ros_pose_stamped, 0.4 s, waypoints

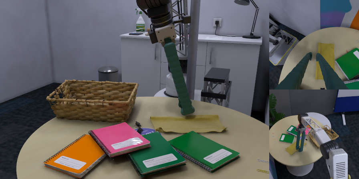R -187 847 790, -21 -28 -94, -43 89 -17, 26. Camera -399 1765 1146, 39 -87 -31, -91 -41 0
pose: {position: {x: -0.1868, y: 0.8472, z: 0.7903}, orientation: {x: 0.207, y: -0.962, z: 0.118, w: 0.136}}
gripper: {position: 0.0265}

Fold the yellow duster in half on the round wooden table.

pose: {position: {x: -0.2496, y: 0.8734, z: 0.8151}, orientation: {x: 0.212, y: -0.949, z: 0.096, w: 0.214}}
gripper: {position: 0.0375}
